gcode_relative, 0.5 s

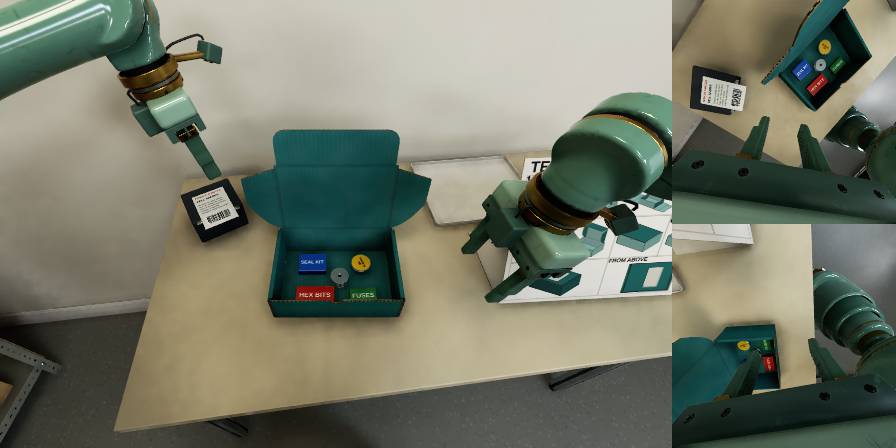R 364 -205 238, 0 20 -98, -98 -17 -4, 66. L 522 203 296, -3 -20 -98, -83 -54 13, 40. Base. Head 0 50. Camera 136 0 609, 64 0 -77, 0 -100 0

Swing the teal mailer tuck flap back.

T2 G91 G1 X43.2 Y-10.1 Z12.2 A-3.7 B-1.8 C-19.5 S40.2
